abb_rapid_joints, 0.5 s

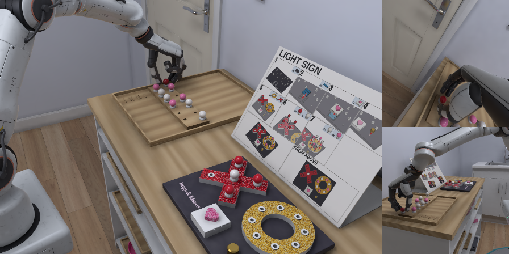R joints -29 32 81 -47 49 47, 732 299 48, 0 0 -100, 99 -17 0, 31, tips 21 41 176, 33 92 178, 9 93 178, -14 57 94, -30 56 84. Torso joints 386. Base. Camera 51 -742 639, 51 67 -54, 79 -61 0
MoveAbsJ [-29.2,32.2,80.8,-47.2,49.0,46.8], vmax, fine, tool0;
g_MoveTo 30.6;
Set_thumb [21.1,40.5,176.2];
Set_index [33.4,92.1,177.8];
Set_middle [9.3,92.8,177.8];
Set_ring [-13.8,57.0,93.8];
Set_little [-30.0,55.9,84.4];
Set_torso [385.8];
Set_base [0.0,0.0,0.0];

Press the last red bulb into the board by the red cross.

MoveAbsJ [-29.2,32.1,81.1,-47.3,48.8,47.0], vmax, fine, tool0;
g_MoveTo 22.6;
Set_thumb [21.1,44.6,176.2];
Set_index [33.4,88.1,177.8];
Set_middle [9.3,87.8,177.8];
Set_ring [-13.8,57.0,93.5];
Set_little [-29.7,56.0,84.5];
Set_base [0.0,-0.1,0.0];
